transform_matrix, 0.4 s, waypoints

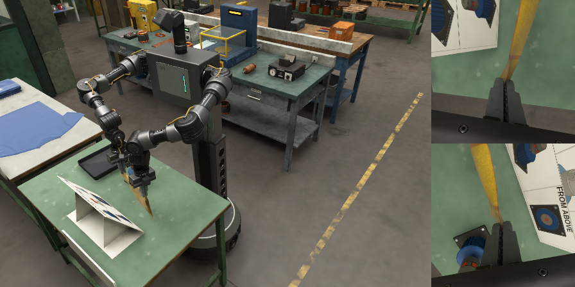R 529 -50 249, 9 4 -100, 96 -25 7, 3. L 583 160 249, 11 -1 -99, -96 24 -11, 3. Base. Camera 1203 1057 1289, -64 -48 -60, -58 82 -4
right matrix: 0.249 0.964 0.088 0.529 0.966 -0.253 0.041 -0.050 0.062 0.075 -0.995 0.249; gripper: 0.003
left matrix: -0.241 -0.965 0.107 0.583 -0.970 0.241 -0.012 0.160 -0.014 -0.106 -0.994 0.249; gripper: 0.003
base: 0.000 0.000 0.000

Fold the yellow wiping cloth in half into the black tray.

right matrix: 0.250 0.964 0.087 0.530 0.966 -0.254 0.041 -0.050 0.061 0.074 -0.995 0.248; gripper: 0.004
left matrix: -0.241 -0.965 0.107 0.584 -0.970 0.241 -0.012 0.161 -0.014 -0.106 -0.994 0.248; gripper: 0.004
base: 0.000 0.000 -0.241
